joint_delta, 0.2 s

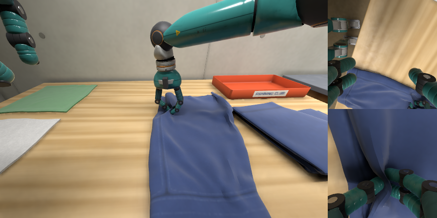R joints 77 37 -74 63 -100 84 -19, 549 -184 21, -5 -9 -99, -48 -87 10, 0, tips 0 -6 142, 12 10 145, -12 10 145. L joints 117 53 -93 113 112 -75 -99, 375 76 242, 0 0 -100, 100 5 0, 69, tips 0 44 146, 12 -43 147, -12 -42 146. Torso joints 486. Base. Head -20 32. Camera 192 -31 265, 80 -29 -53, -34 -94 0

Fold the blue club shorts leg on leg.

R501497500495500498498500t500522486i500480490m500480491 L500500500500500500500501t500500500i500500500m500500500 B500500500
